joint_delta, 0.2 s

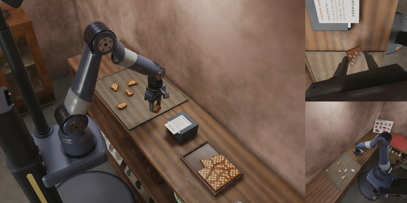R joints -2 33 98 0 49 69, 468 16 127, 0 1 -100, -92 -39 0, 47. Torso joints 497. Base. Camera -34 -854 1130, 35 63 -69, 87 -49 0

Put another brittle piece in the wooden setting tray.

R565505488494506484495 B500500500
